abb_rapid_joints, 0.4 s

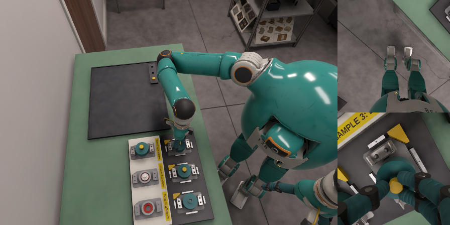R joints 30 74 -12 135 -99 102 37, 325 -310 75, 6 1 -100, -94 -33 -6, 9, tips 0 -13 145, 12 12 146, -12 13 147. L joints 108 52 -52 109 -66 110 -2, 363 85 307, 0 0 -100, 0 -100 0, 126, tips 0 75 145, 12 -74 147, -12 -74 147. Torso joints 470. Base. Camera 646 -100 916, -41 -34 -85, -64 76 1
T_ROB_R: MoveAbsJ [29.8,74.4,-11.7,135.2,-98.9,101.6,37.4], vmax, fine, tool0;
T_ROB_R: g_MoveTo 8.6;
T_ROB_R: Set_thumb [0.0,-13.3,145.2];
T_ROB_R: Set_index [11.5,12.2,146.2];
T_ROB_R: Set_middle [-11.5,12.8,146.6];
T_ROB_L: MoveAbsJ [108.3,51.6,-52.4,108.8,-66.5,109.6,-2.3], vmax, fine, tool0;
T_ROB_L: g_MoveTo 126.1;
T_ROB_L: Set_thumb [0.0,75.1,145.4];
T_ROB_L: Set_index [11.5,-74.0,146.6];
T_ROB_L: Set_middle [-11.5,-74.0,146.6];
Set_torso [470.0];
Set_base [0.0,0.0,0.0];

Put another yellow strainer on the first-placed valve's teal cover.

T_ROB_R: MoveAbsJ [30.6,76.5,-13.7,135.2,-98.1,99.3,37.7], vmax, fine, tool0;
T_ROB_R: g_MoveTo 16.3;
T_ROB_R: Set_thumb [0.0,-17.6,145.4];
T_ROB_R: Set_index [11.5,16.8,146.4];
T_ROB_R: Set_middle [-11.5,17.7,146.4];
T_ROB_L: MoveAbsJ [108.1,51.6,-52.5,108.8,-66.6,109.5,-2.4], vmax, fine, tool0;
Set_torso [470.8];
